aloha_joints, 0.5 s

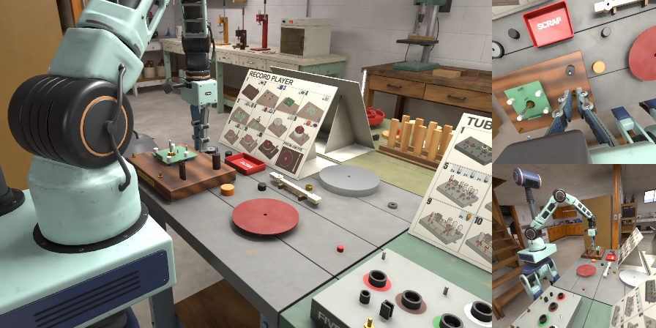R joints -26 41 24 93 -20 51 57, 419 364 127, -1 -1 -100, 0 -100 1, 12. Torso joints 440. Base. Camera -65 -474 487, 56 73 -40, 79 -61 0
[-0.458, 0.714, 0.412, 1.624, -0.343, 0.886, 1.001, 0.09, 0.440, 0.000, 0.000, 0.000]

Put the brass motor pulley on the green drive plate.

[-0.673, 0.915, 0.391, 1.203, -0.341, 1.091, 1.081, 0.00, 0.440, 0.000, 0.000, 0.000]
